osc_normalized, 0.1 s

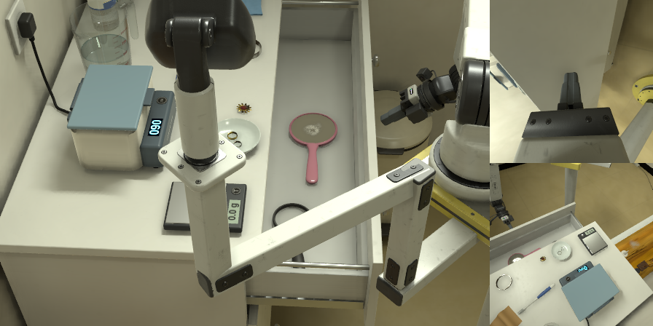R 486 -266 112, 55 56 -62, -43 -44 -79, 0. Camera -299 753 1239, 56 -44 -71, -65 -76 -4

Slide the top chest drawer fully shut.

[0.009, 0.002, -0.002, 0.000, 0.000, 0.000, 1.00]
